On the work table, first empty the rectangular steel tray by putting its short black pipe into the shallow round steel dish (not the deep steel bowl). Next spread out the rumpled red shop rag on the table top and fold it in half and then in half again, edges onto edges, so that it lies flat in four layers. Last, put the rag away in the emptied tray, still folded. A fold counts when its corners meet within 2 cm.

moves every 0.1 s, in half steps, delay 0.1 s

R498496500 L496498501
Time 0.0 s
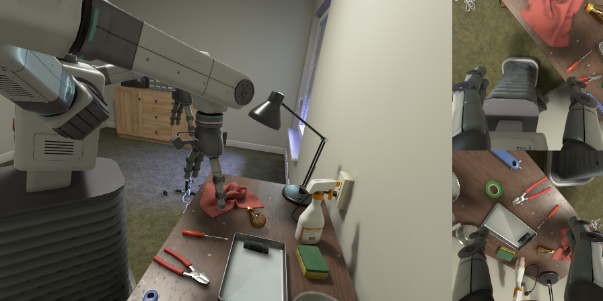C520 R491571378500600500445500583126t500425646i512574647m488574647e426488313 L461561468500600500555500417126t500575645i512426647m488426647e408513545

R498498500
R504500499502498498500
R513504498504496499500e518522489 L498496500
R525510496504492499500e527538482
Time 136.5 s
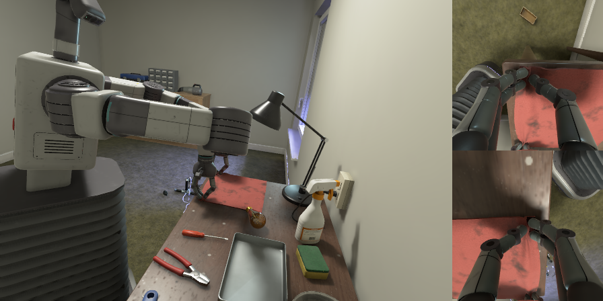C520 R485629465500600499402500522001t500491647i512509647m488510648e500536379 L498629523501600500598499478002t500512646i512494647m488490647e409545545

Ri500493499m500493499 Li500505500
Ri500493499m500492499 Li500503500
Ri500493499m500498499 Lt500489495i500508496m500509497
Rt500513494i500491495m500491495 Lt500478489i500516491m500517492
Rt500524488i500483491m500483491 Lt500471483i500521487m500523488
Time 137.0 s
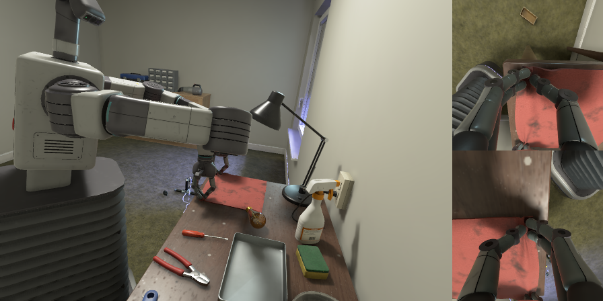C520 R484629465500600500402500522000t500489646i512505648m488506647e500536379 L498630523500600500598499478000t500511645i512497646m488491646e409545545

Rt500532481i500477486m500476487 Lt500474484
Ri500478487 Lm500518490
hold
Rt500529482m500477488
hold
R496502497 L498500500
R496494497 L498494500
R498484498 L498484500
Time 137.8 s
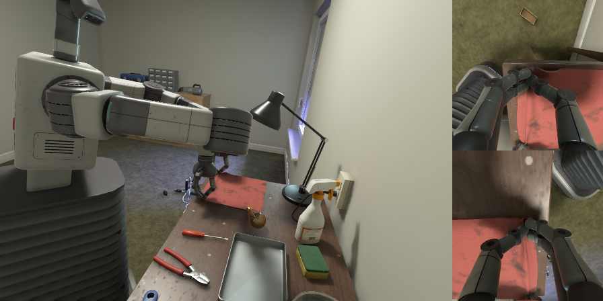C520 R485629465500600500402500522000t500492645i512504646m488505647e500536379 L498630523500600500598500478000t500508644i512497646m488495645e409545545

R498466500e502482500 L496464501t500476485
R496450499 L494448501
R488444500 L487442502
R479442504 L481440505
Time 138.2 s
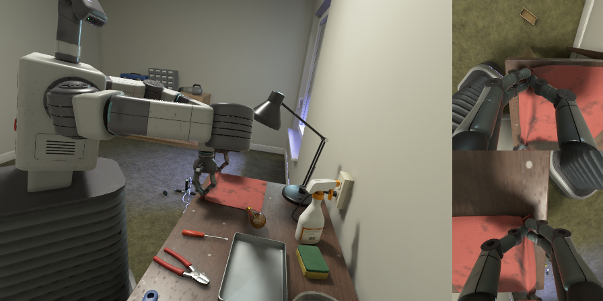C520 R485624465500600499402500522000t500493645i512504646m488505647e500533378 L498624523500600500598499478000t500507643i512497646m488495645e409542547

R466444508 L466444508
R456448509 L458448511
R452448510 L451448512500500502500e468468531
R454452510 L456452511
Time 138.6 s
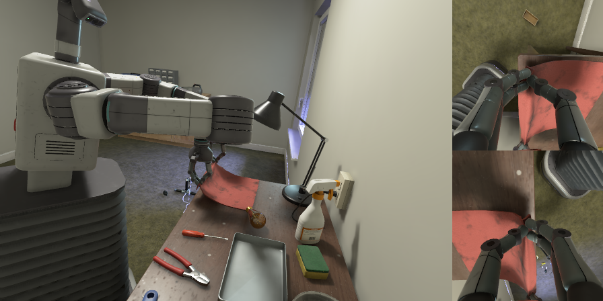C520 R478611466500600500402500522000t500493645i512504646m488505647e500527379 L491611524501600500598499478000t500507643i512497646m488495645e401534555

R464464508 L464464508
R477478504 L475478504
R490488500 L489488502
L496494501
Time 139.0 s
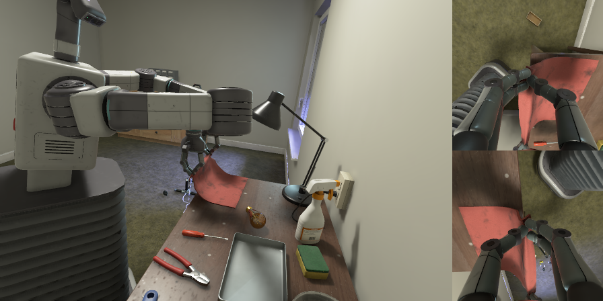C520 R471605468500600499402500522000t500493645i512504646m488505647e500525381 L484605526500600500598500478000t500507643i512497646m488495645e397531558

hold
hold
hold
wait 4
R505504497500502498500 L507502497500502498500
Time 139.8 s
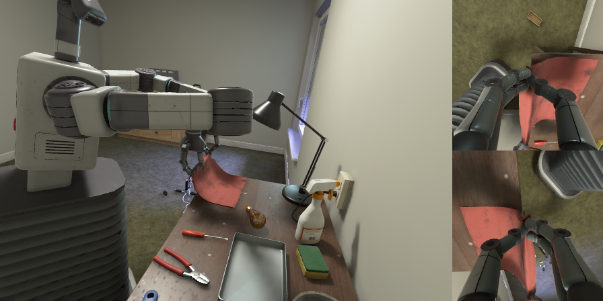C520 R471605468500600499402500522000t500493645i512504646m488505647e500525381 L484605526500600500598500478000t500507643i512497646m488495645e397531559

R513510496501504496500 L519508495501504496500
R525518494499504494500 L534518492499504494500
R538522490497506491500 L549524488497506491500
R551522486498506489500 L562522484498506489500
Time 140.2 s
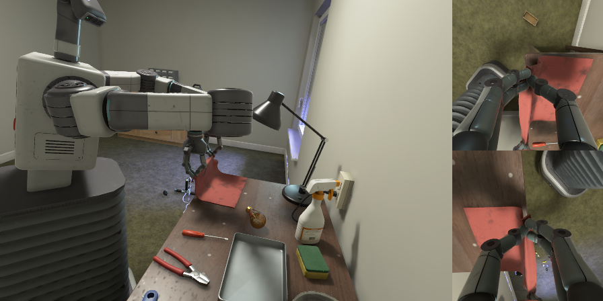C520 R475608467503600499403503524000t500493645i512504646m488505647e500526381 L490608525503600499597497476000t500507643i512497646m488495645e399532557

R560518484496504489500 L568518481498504487500
R562520482496502487500e499498492 L566520481496502487500
R560526482496500487500e499500494 L560526482496500487500
R553532485498500487500e500506498 L553534485498500487500
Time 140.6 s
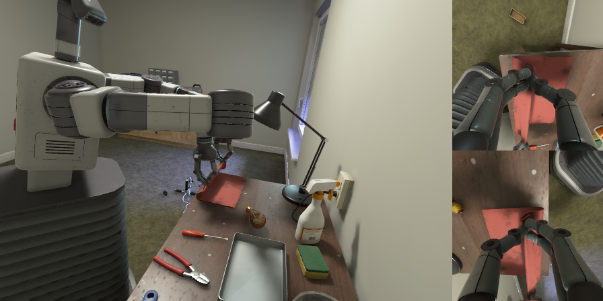C520 R488613464511599496404512526000t500493645i512504646m488505647e500526379 L504613521510599496596489473000t500507643i512497646m488495645e407537549

R543538487498500489500 L545536487498500487500
R532538489 L532538491
R525530494 L523530494
R515520494 L513522494
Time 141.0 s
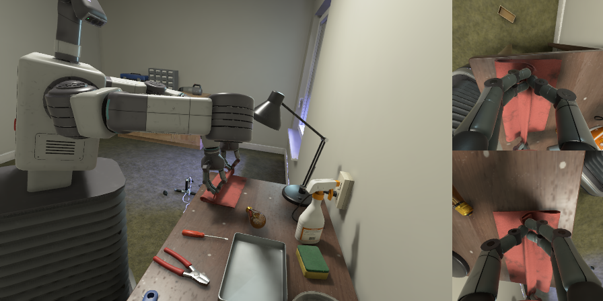C520 R498622461516599495405517526000t500493645i512504646m488505647e500529377 L514622519516599495595483474000t500507643i512497646m488495645e414544540

R507514495 L507514497
R500506498
R498500500
hold
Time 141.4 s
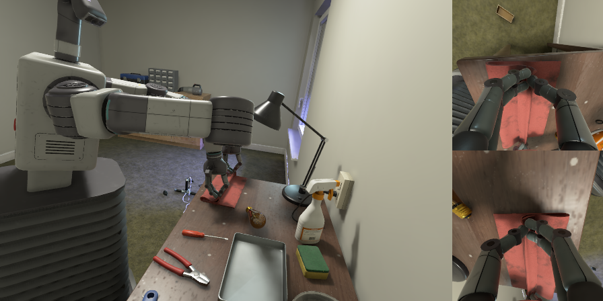C520 R499624461516599495405517526000t500493645i512504646m488505647e500530377 L515624518516599495595483474000t500507643i512497646m488495645e415546538

L498498500
L498498500
hold
L496496501
R502496500 L498496502
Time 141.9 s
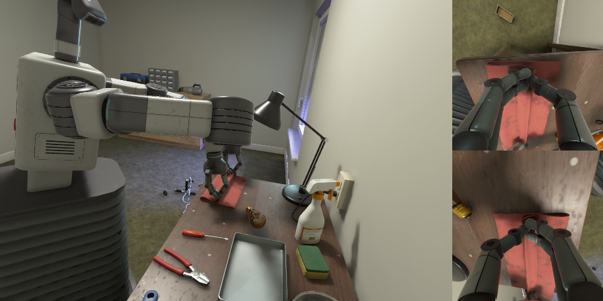C520 R499624461516599495405517526000t500493645i512504646m488505647e500530377 L515624518516599495595483474000t500507643i512497646m488495645e415546538

R506496499 L502496500
R511498498 L504496499
R513498496 L504496499
R511498498
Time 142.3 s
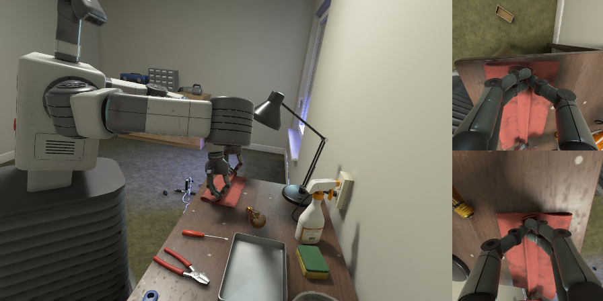C520 R501624460516599495405517526000t500493645i512504646m488505647e500530377 L516624518516599495595483474000t500507643i512497646m488495645e415546537

R504496499 L500498500
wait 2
L496496501
Rt500523485i500484490m500483490 Lt500481489i500515491m500513493
Rt500504495i500502497m500501497 Lt500499497i500497498m500497499
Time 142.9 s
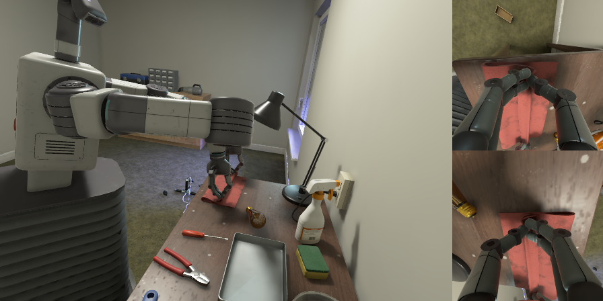C520 R503624460516599495405517526000t500493645i512504646m488505647e500530376 L517624518516599495595483474000t500507644i512497646m488495645e416546536

Rt500483500i500521500m500520500 Lt500518502i500478501m500480502
Rt500476501i500525501m500523501 Lt500524502i500477501m500475502
Rt500475502i500524501m500524501 Lt500524503i500475502m500477502
Rt500487500i500513500m500513500 L496496499t500512501i500487500m500488500
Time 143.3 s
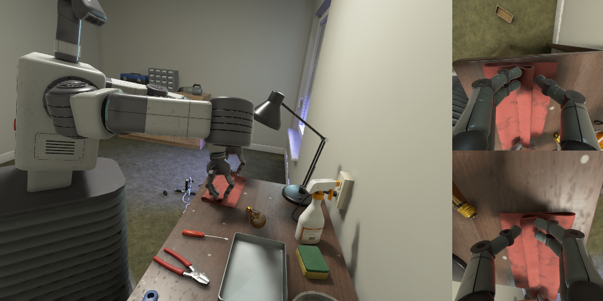C520 R503624460516599495405517526030t500476645i512523646m488523647e500530376 L517624518516599495595483474030t500524645i512479646m488477647e416546536

Rt500496500i500504500m500505500 Lt500504500i500494500m500496500
hold
hold
hold
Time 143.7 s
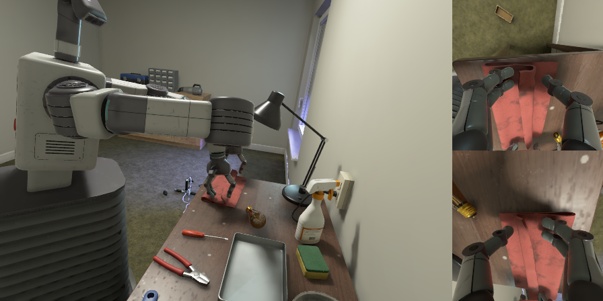C520 R503624460516599495405517526046t500468645i512531646m488531647e500530376 L517624518516599495595483474045t500532645i512470647m488469647e416546536

hold
hold
hold
Le505492493
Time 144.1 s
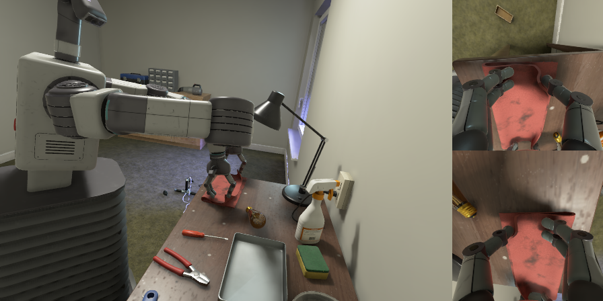C520 R503624460516599495405517526045t500468645i512530647m488531647e500530376 L517624518516599495595483474045t500532645i512470647m488469647e416546536

hold
Le508490489
R500496500 L500498498
R506498499 L506496499
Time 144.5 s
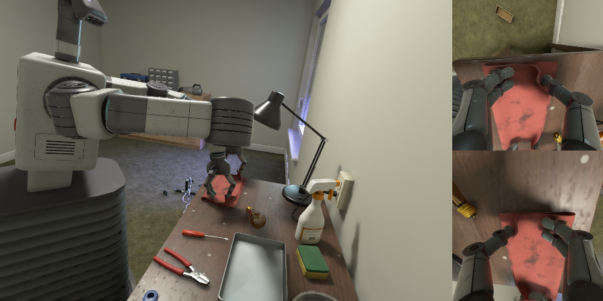C520 R503624460516599495405517526045t500468645i512530647m488531647e500530376 L517624518516599495595483474045t500532645i512470647m488469647e417543535

R513500496 L511498496
R519500493 L517498495
R522498492 L519500493
R521498494 L520500491
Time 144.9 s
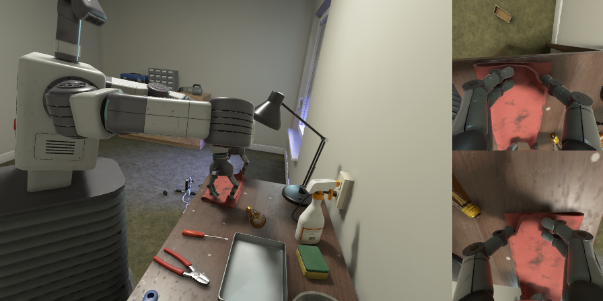C520 R507624459516599495405517526045t500468645i512530647m488531647e500531375 L521624517516599495595483474045t500532645i512470647m488469647e420545529

R521498494 L520500491
R523500494 L515508494500498502500
R523500494 L511518498499498504500
R519498493 L515498494500500498500e517542403
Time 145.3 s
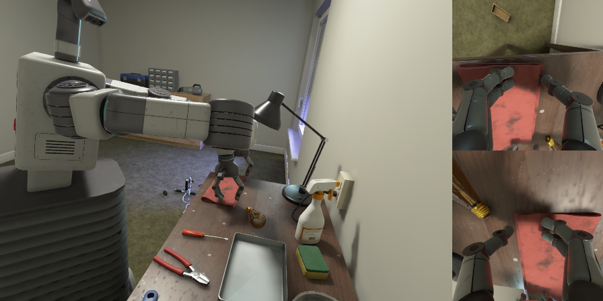C520 R511625458516599495405517526045t500468645i512530647m488531647e500531374 L525626516515599495595484474045t500532645i512470647m488469647e423548520

R513492494 L512478490501500494500e504530452
R504486499 L509468497e497504508
R489480502500496500500 L496470501501504496500e498454548
R479476503498494500500 L478474508e496420572
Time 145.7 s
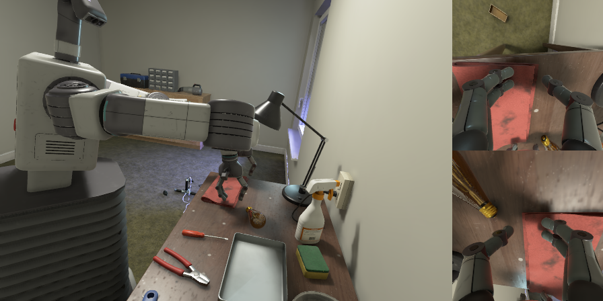C520 R514624457516599495405517526045t500468645i512530647m488531647e500531373 L529624515517599496595483473045t500532645i512470647m488469647e425553508

R474474498498488500500 L468474511500510500500e491430563
R468474488500474502500 L469476503502526500500e489470539
R468476474497460504500 L473480503504542503500e492498521
R469478466497448506500 L479486503506552503500e499522506
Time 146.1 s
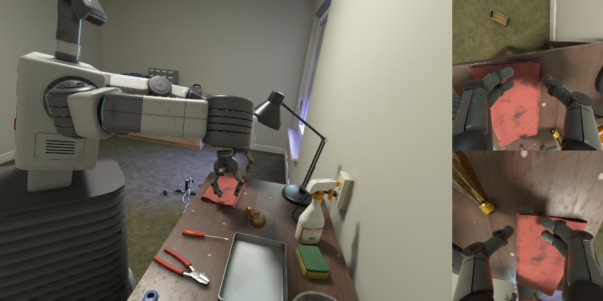C520 R508618455516599497402516508045t500468645i512530647m488531647e499528368 L524619516515599495589484457045t500532645i512470647m488469647e423537523

R472482463497442508500 L484494501506558503500e501532492
R472482461497440508500 L485494506506560503500e507526485
R472482461495438505500 L485494504507562505500e504518476
R470484460495440505500 L484494501508560503500e510516479
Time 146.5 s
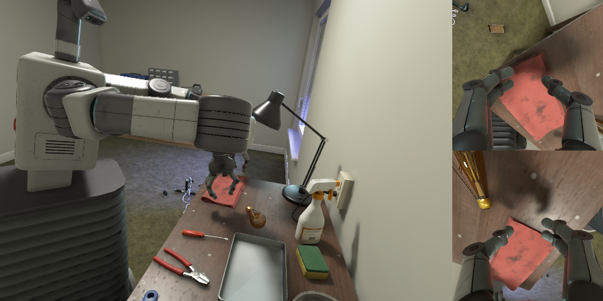C520 R502615447512599501407511466045t500468645i512530647m488531647e496527357 L522619517509599494563489423045t500532645i512470647m488469647e423540522

R470482460495438507500 L486492502506560503500e506516479
R472480463497440508500 L485490504506558503500
R472482461495438507500 L484494501508560503500
R472482461495440507500 L484494501508560503500
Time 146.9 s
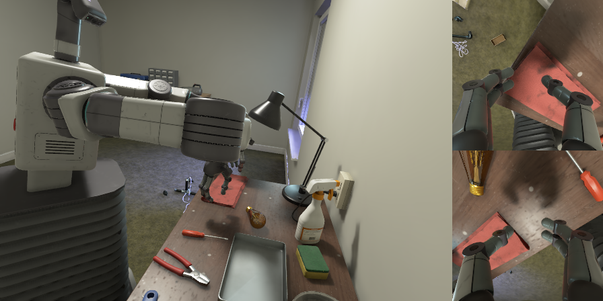C520 R497612439507600502426507433045t500468645i512530647m488531647e493527349 L520618517505600495530494405045t500532645i512470647m488469647e424541521

R472482463497440508500e481496466 L483494503506560503500
R472484463497442506500e480498464 L485494504506558503500
R475484467497448504500 L487494504506550503500
R482488477497462504500 L488492500504538503500
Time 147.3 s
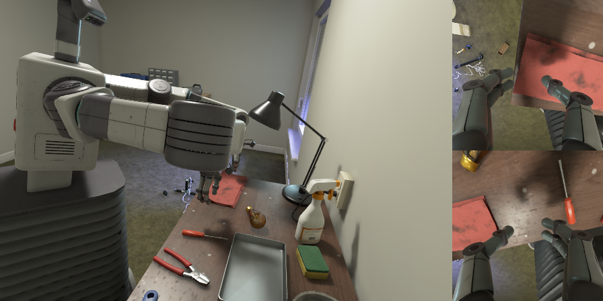C520 R491609431502600501465502406045t500468645i512530647m488531647e487528339 L518617518501600499484499401045t500532645i512470647m488469647e424540520

R488492486497478504500 L488496500502522502500
R493496495498490502500 L494496501502510500500
hold
L494496499
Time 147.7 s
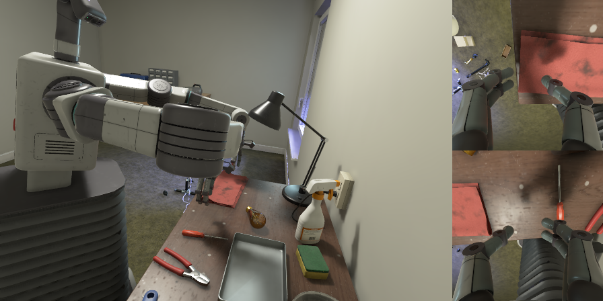C520 R490608429500600500475500403045t500468645i512530647m488531647e486528337 L517617518500600500474500403045t500532645i512470647m488469647e424540519

R498496500
hold
hold
hold
R498496502 L492496501
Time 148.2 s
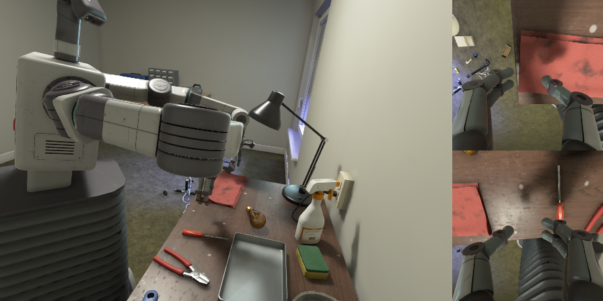C520 R490608429500600500474500403045t500468645i512530647m488531647e486528337 L517617518500600500474500403045t500532645i512470647m488469647e424540520

hold
R498496502
hold
hold
L500508486499500496500
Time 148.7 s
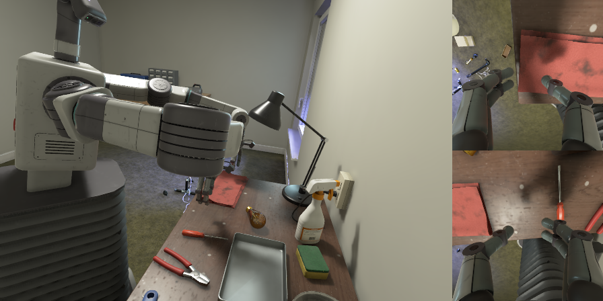C520 R490608429500600500474500403045t500468645i512530647m488531647e486528337 L517617518500600500474500403045t500532645i512470647m488469647e424539520

L507520473495500491500
L513530462494500487500
L515534460494500487500
L509534469496500489500
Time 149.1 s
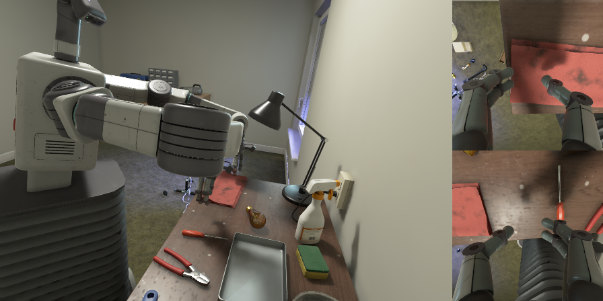C520 R490608429500600500474500403045t500468645i512530647m488531647e486528337 L520622512506600497474499403045t500532645i512470647m488469647e424541520

L503528484
L496514497
L496506499
L498500500
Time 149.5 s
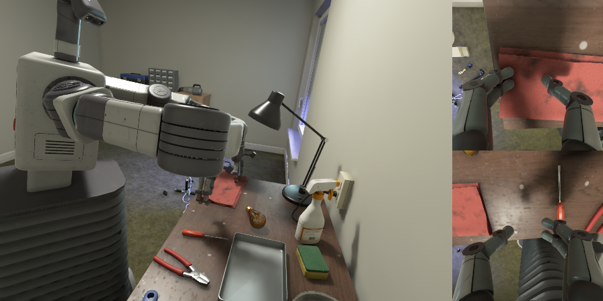C520 R490608429500600500474500403045t500468645i512530647m488531647e486528337 L522628509509599496474498403045t500532645i512470647m488469647e424545518

L501498494
L503498492
L505498493
L503496494
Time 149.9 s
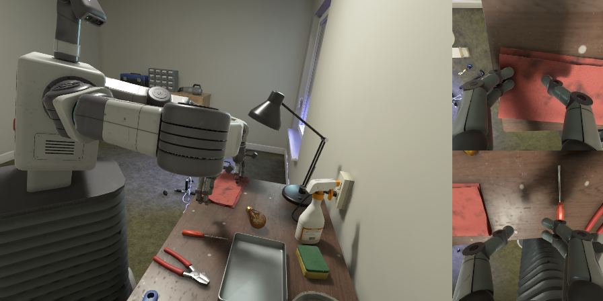C520 R490608429500600500474500403045t500468645i512530647m488531647e486528337 L524628508509599496474499403045t500532645i512470647m488470647e425549511

L499496494e504534440
Le501524458
hold
hold
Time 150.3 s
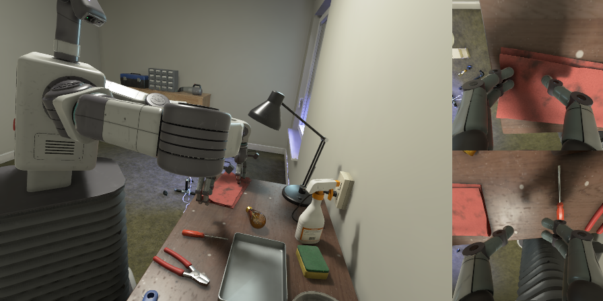C520 R490608429500600500474500403045t500468645i512530647m488531647e486528338 L525628507509599496474498403045t500532645i512470647m488469647e426553503

hold
hold
L487498504e499488530
L481496505e495472562
L476494508e493470566
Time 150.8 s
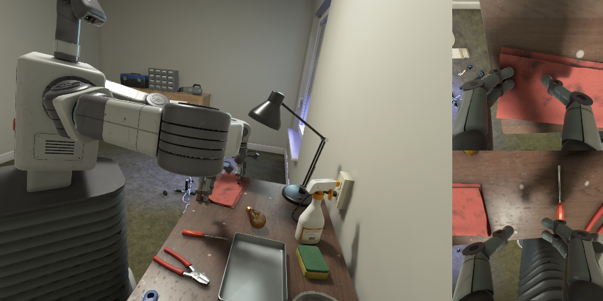C520 R490608429500600500474500403045t500468645i512530647m488531647e486528338 L525628507509599496475499403045t500532645i512470647m488470647e426552506

L474496508e491478553
L474498508
L475496506
L479496506
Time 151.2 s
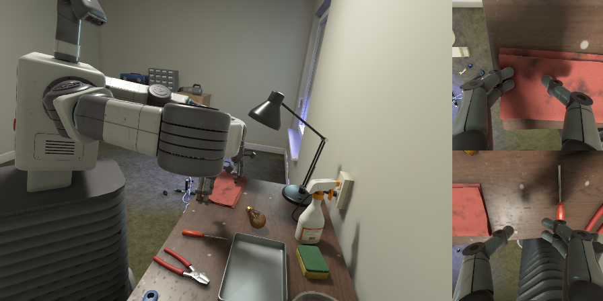C520 R490608429500600500474500403045t500468645i512530647m488531647e486528337 L520628509510599496474499403045t500532645i512470647m488470647e423544522

L485496506
L489490504
L493480507
L490474521503498507500
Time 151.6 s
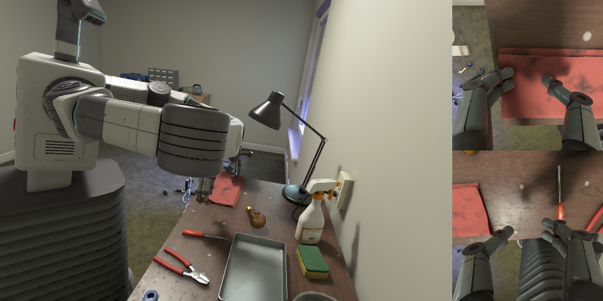C520 R490608429500600500474500403045t500468645i512530647m488531647e486528337 L518627510510599496474499403045t500532645i512470647m488470647e422542525

L486476534504496511500
L484482536504494513500
L486488534504494513500
L489492518
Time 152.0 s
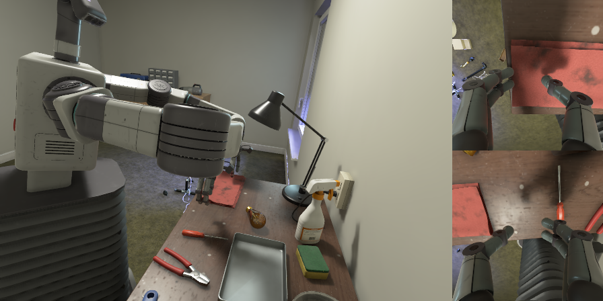C520 R490608429500600500474500403045t500468645i512530647m488531647e486528337 L516623516504600499477499403045t500532645i512470647m488470647e422541524

L493494507502500502500
hold
hold
L496500499t500497500i500503500m500503500
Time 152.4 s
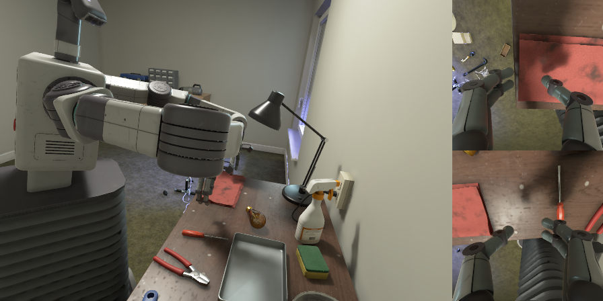C520 R490608429500600500474500403045t500468645i512530647m488531647e486528337 L516623519500600500478500402045t500532645i512470647m488470647e423542522

L500506500i500502500
L502512498t500488497i500510498m500510498
L500518500t500499500i500501500m500501500
L493526505499500504500t500490497i500508498m500508498
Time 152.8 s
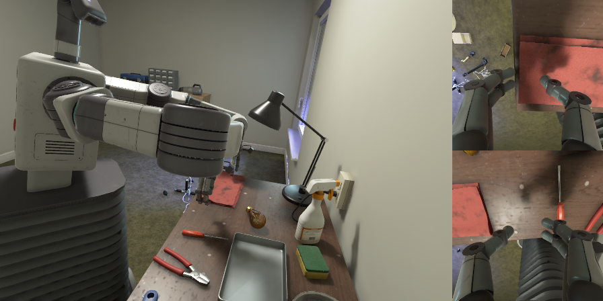C520 R490608429500600500474500403045t500468645i512530647m488531647e486528337 L517625519500600500478500402032t500525644i512475646m488475646e424546517

L495518503500500502500t500503502i500498501m500498501e505560438
L501502494501502496500e499544461
L503488496t500506502i500497501e496518489
Lt500504501e499508496
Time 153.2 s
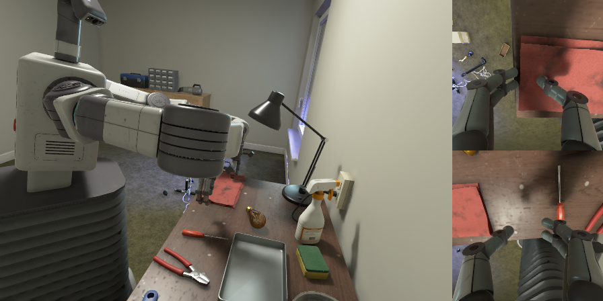C520 R490608429500600500474500403045t500468645i512530647m488531647e486528337 L518628519499600500478500403032t500525645i512475646m488476646e425554509

Lt500501500
hold
hold
hold
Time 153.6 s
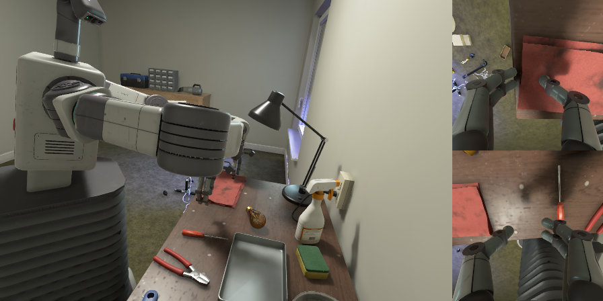C520 R490608429500600500474500403045t500468645i512530647m488531647e486528338 L518628519500600500477500403036t500527646i512474647m488474647e425555508

hold
L485496506e503462539
L479492504e501426565
L478486500e498432560
L473498503e497468532
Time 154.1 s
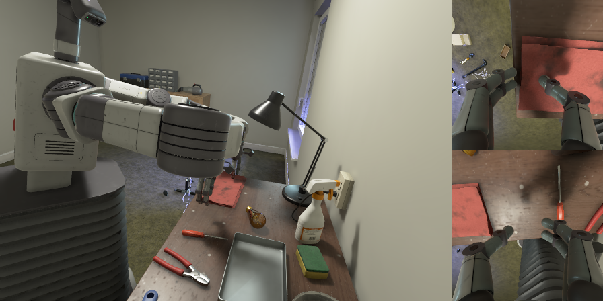C520 R490608429500600500474500403045t500468645i512530647m488531647e486528338 L518628519501600500477500403036t500527646i512474647m488474647e425547516

L484502497e499502508
L492502501e503518496
L494502499
hold
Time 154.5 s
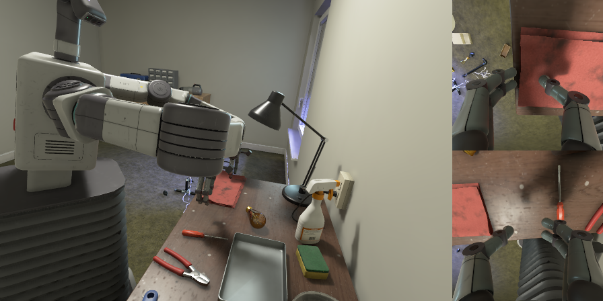C520 R490608429500600500474500403045t500468645i512530647m488531647e486528337 L515628519500600500477500403036t500527646i512474647m488474647e424542521

hold
hold
L494498497496500501500t500497500i500503500m500503500
L494500497494500501500t500495500i500505500m500505500
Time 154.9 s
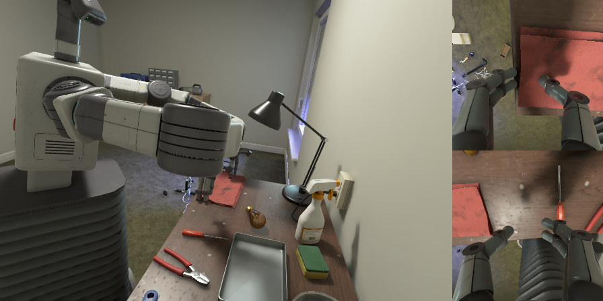C520 R490608429500600500474500403045t500468645i512530647m488531647e486528337 L515629519500600499477499403035t500526645i512475646m488475647e424543521

L493500495496500501500t500495500m500505500
L493496495t500495500i500505500m500505500
L493496493t500495500i500505500m500505500
L493496495t500495500i500505500m500505500e499514496
